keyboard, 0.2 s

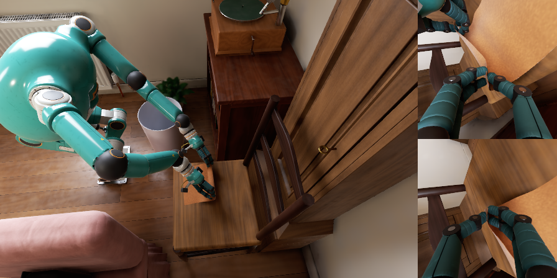R 17 982 351, 65 63 -44, -54 78 31, 0, tips 0 -6 143, 12 8 146, -12 9 146. L 3 989 511, 53 56 -64, -31 83 47, 0, tips 0 7 145, 12 -8 146, -12 -7 146. Camera 1502, 0 84 55, 100 0 0

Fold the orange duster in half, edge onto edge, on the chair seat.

R> d6 f7 l1 L> d3 f5 w1 l2
